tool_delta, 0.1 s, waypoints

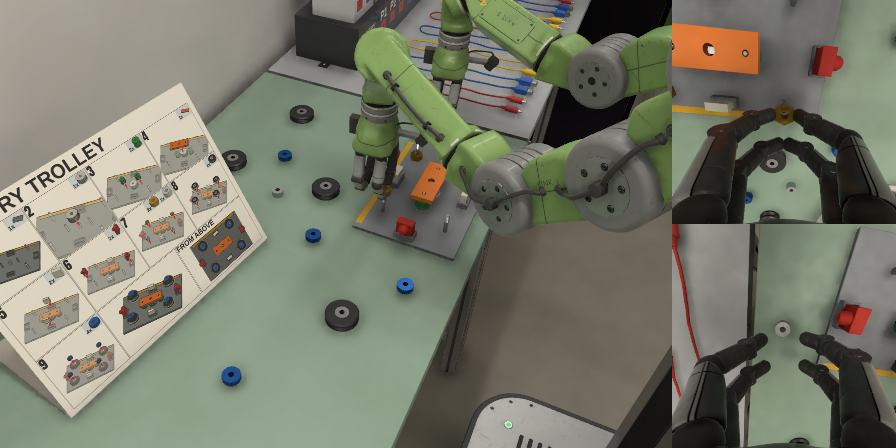R 227 730 1102, -1 100 0, -27 0 -96, 34, tips 18 -25 146, 18 25 146, -18 25 147, -18 -25 147. L 72 718 847, 0 100 0, -37 0 -93, 16, tips 18 16 146, 18 -16 146, -18 -6 143, -18 6 143. Base. Camera 785, 0 69 72, 100 0 0

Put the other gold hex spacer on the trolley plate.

R500500500501501501501t500500500i500500500m500500500r500501499 L500500500500500496486t500489495i500517493m500505498r500495498 B500500500
